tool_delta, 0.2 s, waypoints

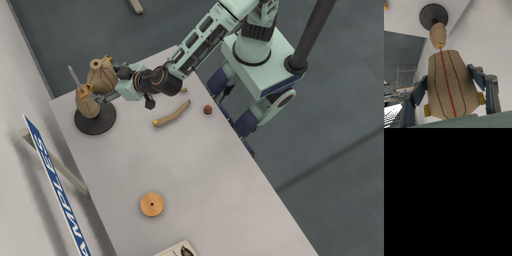R -268 947 595, -75 57 33, -40 0 -92, 101. Base. Camera 1344, 1 91 42, 100 -1 0

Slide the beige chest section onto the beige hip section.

R469494501487500491478 B500500500
